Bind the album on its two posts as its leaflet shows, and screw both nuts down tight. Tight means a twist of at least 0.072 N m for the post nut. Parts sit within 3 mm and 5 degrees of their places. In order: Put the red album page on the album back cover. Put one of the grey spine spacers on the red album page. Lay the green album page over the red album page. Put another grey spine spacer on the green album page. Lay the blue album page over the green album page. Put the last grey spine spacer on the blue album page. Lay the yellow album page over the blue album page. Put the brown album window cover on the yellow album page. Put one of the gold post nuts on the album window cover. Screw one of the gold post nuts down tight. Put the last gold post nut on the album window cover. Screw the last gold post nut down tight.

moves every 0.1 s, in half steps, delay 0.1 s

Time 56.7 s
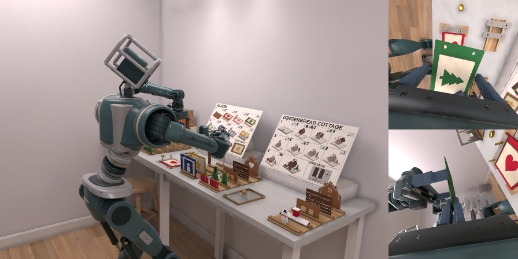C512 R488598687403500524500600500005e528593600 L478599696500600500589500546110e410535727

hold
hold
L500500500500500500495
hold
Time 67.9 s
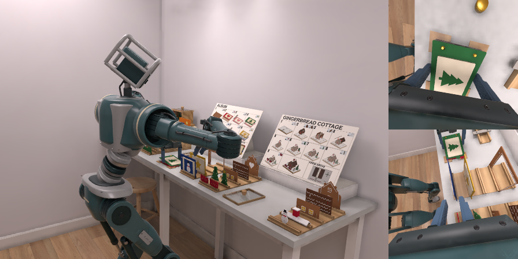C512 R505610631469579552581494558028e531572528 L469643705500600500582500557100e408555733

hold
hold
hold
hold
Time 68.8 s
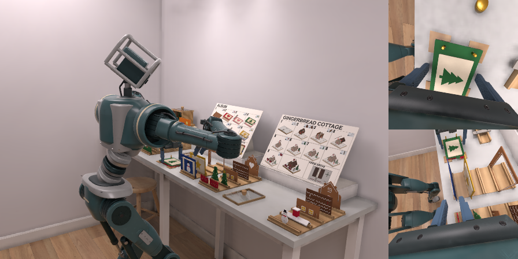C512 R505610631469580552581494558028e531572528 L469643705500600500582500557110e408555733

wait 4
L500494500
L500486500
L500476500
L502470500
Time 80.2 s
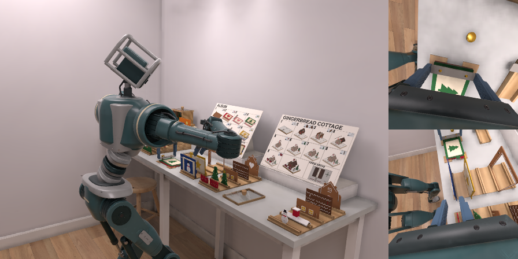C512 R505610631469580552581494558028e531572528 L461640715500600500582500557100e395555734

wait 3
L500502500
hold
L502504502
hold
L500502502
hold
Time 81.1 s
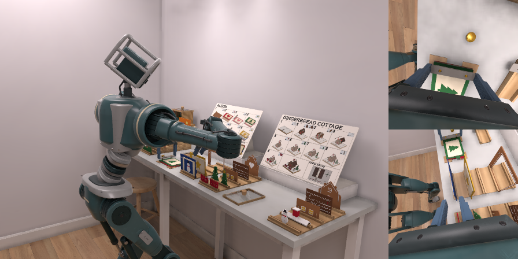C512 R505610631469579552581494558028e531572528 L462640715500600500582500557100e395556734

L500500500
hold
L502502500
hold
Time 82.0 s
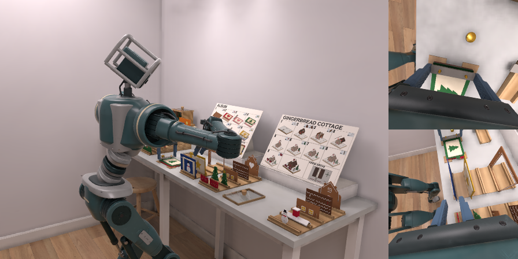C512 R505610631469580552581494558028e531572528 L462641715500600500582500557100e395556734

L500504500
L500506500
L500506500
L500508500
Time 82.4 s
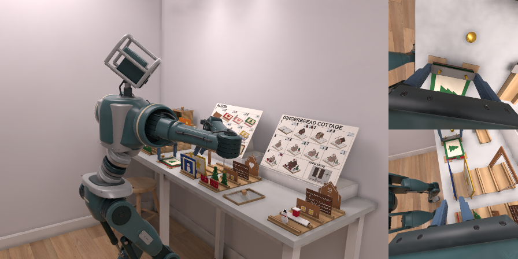C512 R505610631469580552581494558028e531572528 L462642715500600500582500557100e395556734

hold
hold
hold
L500500500500500500514
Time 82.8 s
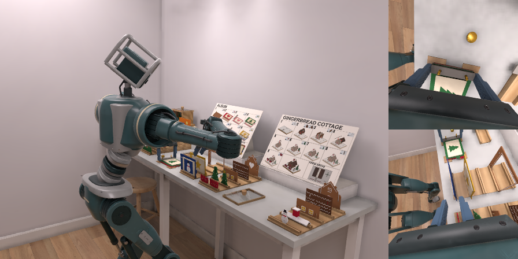C512 R505610631469580552581494558028e531572528 L462643716500600500582500557100e396557734

hold
hold
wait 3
R500502502 L500492500
R499506506 L498484500
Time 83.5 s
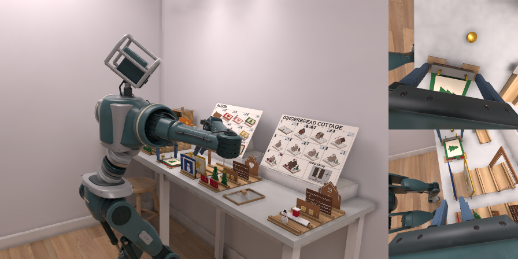C512 R505610631469580552581494558028e531572528 L462643716500600500582500557110e395556734

R496510507 L498476500
R494514509 L500470502
R494520511500500502500 L504458499
R491524512 L508450493500502500500
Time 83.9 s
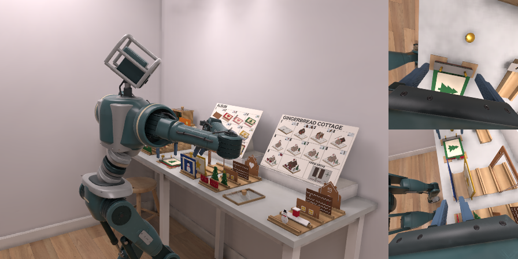C512 R504612633469579552581494558028e532573530 L461637716500600500582500557110e393554734

R491522512 L515440487500506500500
R493522513 L522432484500508500500
R493522513498500502500 L525432481500510500500e520468494
R493522515 L525434481500510500500e522466492
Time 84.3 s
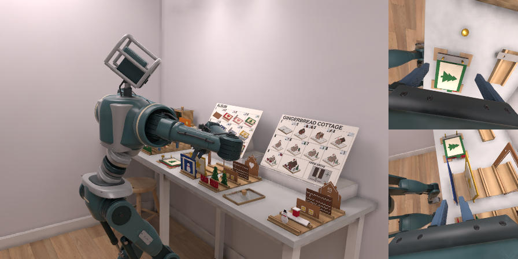C512 R503617636468579552581495558028e533575533 L464625713500600500584500554110e394550734

R493520515 L524430483500510502500e520466492
R493520515 L524426483500510500500e521466490
R493520515 L527426479500510500500
R491520514500502502500 L527426477500510500500
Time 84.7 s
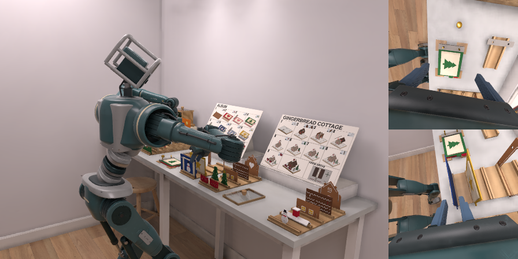C512 R501622639467580551581496558028e535579538 L470607708500600500589500546110e400541731

R491520512 L523436480500508500500
R492516510 L517452485500508500500
R494512507 L512466492
R497508505 L509476494500504500500
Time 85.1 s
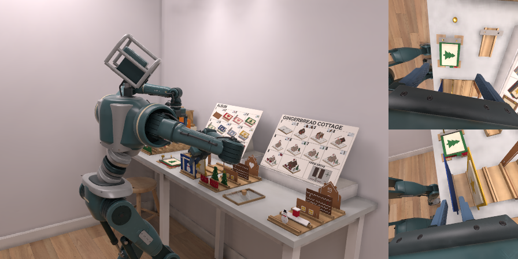C512 R499626642467580551582497557028e535581541 L475595705500600500592500540110e404536729

R497504503 L505488497
hold
hold
R500500500500500500472
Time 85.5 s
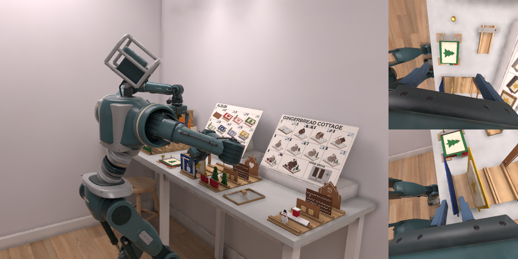C512 R499627643467579551582497557028e535582541 L476592704500600500592500539110e405535729

hold
hold
hold
hold
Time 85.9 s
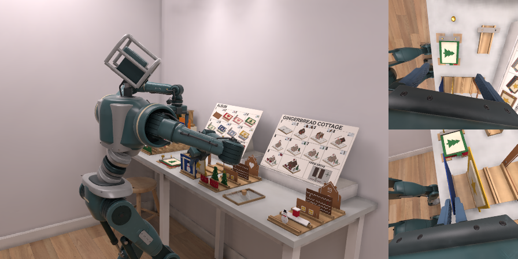C512 R499627643467579551582497557006e535582541 L476592704500600500592500539110e405535729

hold
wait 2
R500496500
R500490500
R500484500
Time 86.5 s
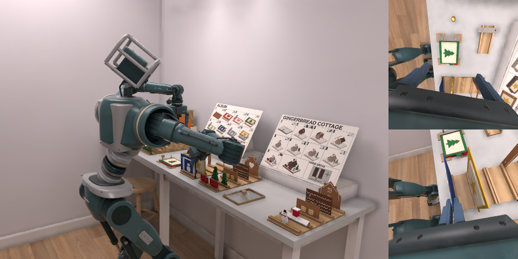C512 R499626643467580551582497557005e535581541 L476593704500600500592500539110e405536729

R502478500
R502470500
R500460500500500502500
R499448504497500503500
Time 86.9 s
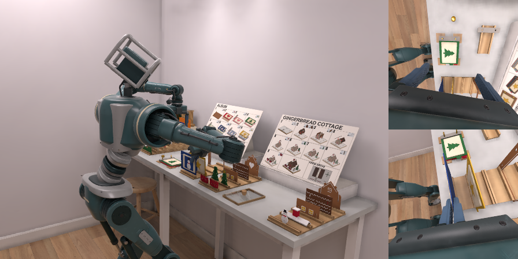C512 R499620643467579551582497557005e536579541 L476592704500600500592500539110e405536729

R501436506497500505500
R500430508496500507500
R496430507496500509500e510470521
R496436507494502511500
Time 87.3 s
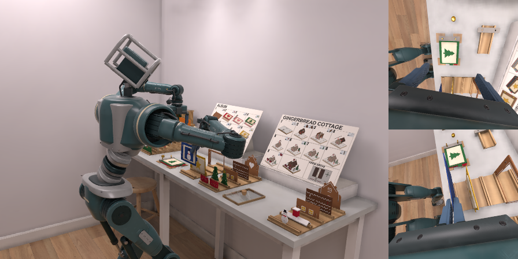C512 R499606644463579549582503557005e538574545 L476592704500600500592500539110e405535729

R498444508491502512500
R497464512490502520500
R499486516486502526500
R499496516484502529500
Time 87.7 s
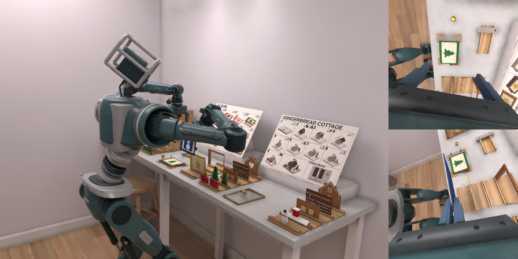C512 R499596646454577544582517555005e540572551 L476592704500600500592500539110e405535729

R497500516484504529500
R497502516485504530500
R497502516484504529500
R498502518484504529500
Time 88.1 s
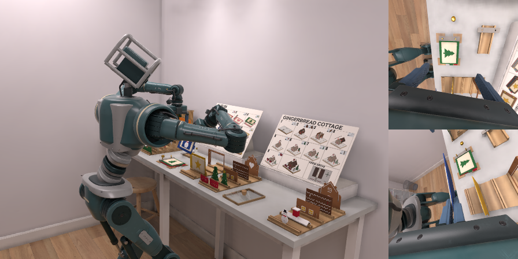C512 R498596649438570536576542550005e540575557 L476592704500600500592500539110e405535729

R498502518484504527500
R498500518484504527500
R498498520484502529500
R500500520484502529500
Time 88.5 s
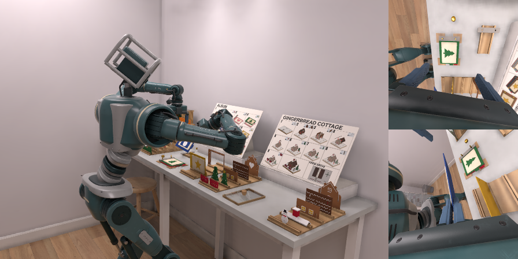C512 R498596654425559530566563541005e540578564 L476592704500600500592500539110e405535729

R500500520484504529500
R498498520484504529500
R498498518484504529500
R498500518484504529500
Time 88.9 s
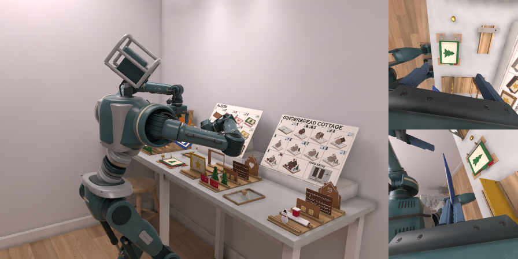C512 R498596658414544525551581531005e539583570 L476592704500600500592500539110e405535729

R498500518485504530500
R500500520484504529500
R501498523484504529500
R498500528484504529500
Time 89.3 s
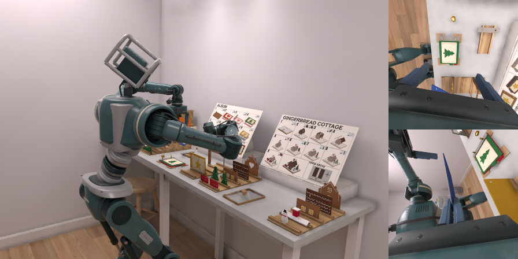C512 R498596662407527523531593519005e537587576 L476592704500600500592500539110e405535729

R492504535484504529500e488518536
R483506543484502529500e484518544
R475506550486504528500
R472506555487504522500
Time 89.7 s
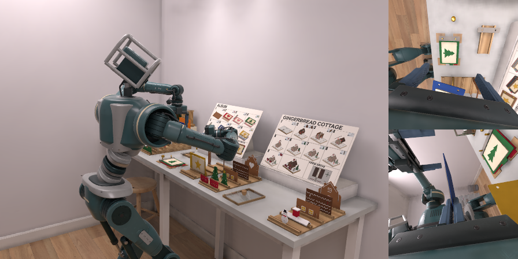C512 R495597671403508523510599506005e534592585 L476593704500600500592500539110e405536729

R471504559491502514500
R473502558496502507500
R477500548499502504500
R484498537
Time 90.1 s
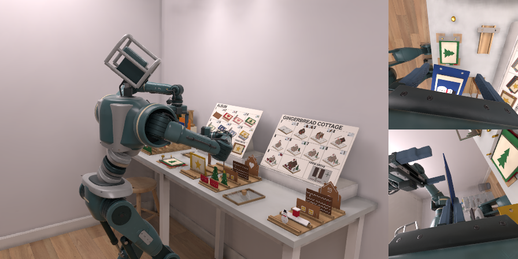C512 R490598683403500524500600501005e529594597 L476592704500600500592500539110e405535729

R490498527
R497498514
R499500504
hold
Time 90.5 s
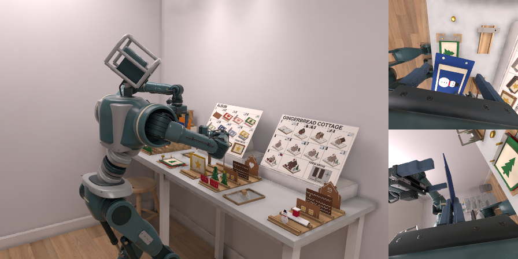C512 R488598688403500524500600501005e527593600 L476592704500600500592500539110e405536729

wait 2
L500502500
L502506498
L502508498
L502510498498502500500
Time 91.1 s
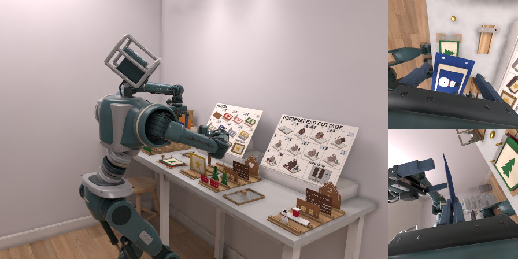C512 R488598688403500525500600501005e527593600 L476593704500600500592500539110e405536729

L500514498
L500518498
L500518498
L500516500
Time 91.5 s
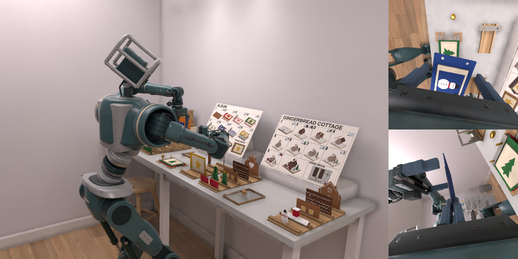C512 R488598688403500525500600501005e527593600 L476597704500600499592500538110e405537729

L500512500
L500508498
L500504498
hold
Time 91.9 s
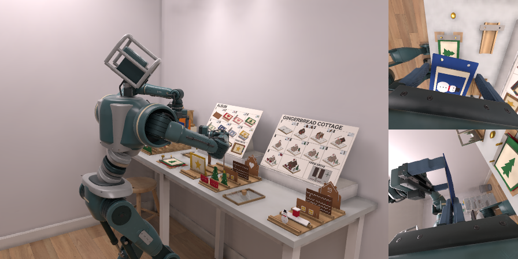C512 R488598688403500525500600501005e527593600 L477599703500600499592500538110e406538730

L498500500500500500493
hold
hold
L502500500500500500493
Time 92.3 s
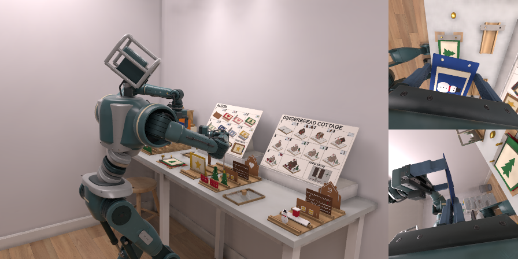C512 R488598688403500525500600501005e527593600 L476599703500600499592500538103e406538730

hold
L500500500500500500493
hold
L500500500500500500493
L500500500500500500504
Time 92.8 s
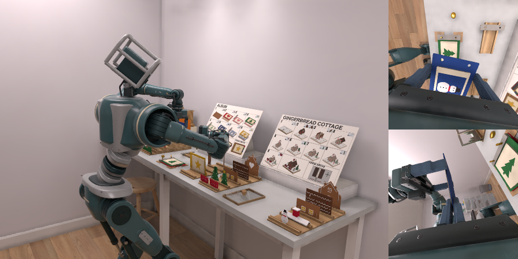C512 R488598688403500525500600501005e527593600 L476599703500600499592500538099e406538730

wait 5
L500500500500500500514
L500500500500500500508
hold
hold
hold
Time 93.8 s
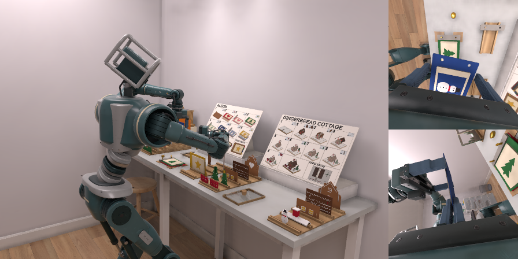C512 R488598688403500525500600501005e527593600 L476599703500600499592500538107e406538730

L500502502
L500504502
L498506502
hold
hold
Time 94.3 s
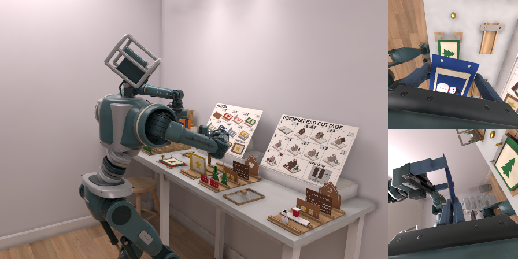C512 R488598688403500525500600501005e527593600 L476600704500600499592500538107e405539730

L500500498500500500493
hold
L500500500500500500493
L500500500500500500493
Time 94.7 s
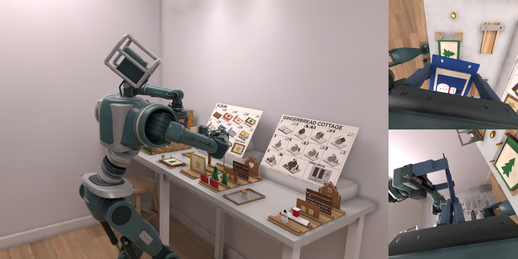C512 R488598688403500524500600501005e527593600 L476600703500600499592500538100e405539730

hold
L500500500500500500493
L500500500500500500504
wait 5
R500500500500500500523
hold
